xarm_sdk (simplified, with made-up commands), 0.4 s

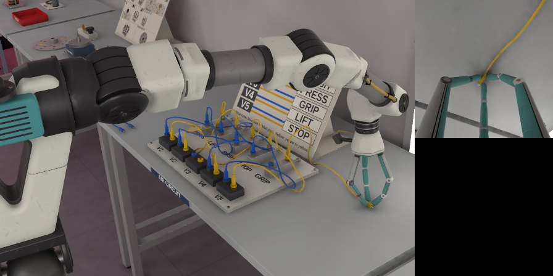R 135 -863 11, -14 -1 -99, 5 -100 0, 16, tips 0 -14 199, 12 7 199, -12 7 199. Base. Camera -852 -42 902, 82 -31 -48, -39 -92 -7
arm.set_servo_cartesian([135.2, -863.4, 10.5, 179.9, 7.9, 2.7])
arm.set_gripper_position(75)
arm.move_thumb(0.0, -14.0, 199.2)
arm.move_index(12.1, 7.2, 199.4)
arm.move_middle(-12.3, 7.4, 199.2)
base.move(0.0, 0.0, 0.0)

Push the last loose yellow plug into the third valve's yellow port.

arm.set_servo_cartesian([135.0, -863.2, 1.2, 179.7, 7.9, 2.8])
arm.set_gripper_position(78)
arm.move_thumb(0.0, -14.4, 199.1)
arm.move_index(12.4, 7.5, 199.6)
arm.move_middle(-11.5, 6.7, 199.3)
base.move(0.1, -0.1, 0.0)
